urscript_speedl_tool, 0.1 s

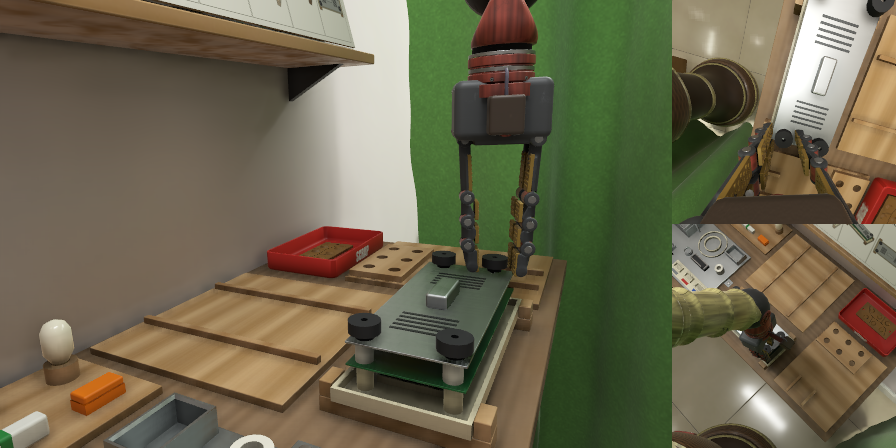R 167 150 498, 1 100 0, -99 1 17, 33. Camera 1056, -1 22 97, 100 3 0

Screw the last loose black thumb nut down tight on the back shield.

speedl(in_tool([0.002, 0.004, -0.002, -0.02, 0.01, -2.24]), a=5)
rq_move(191)
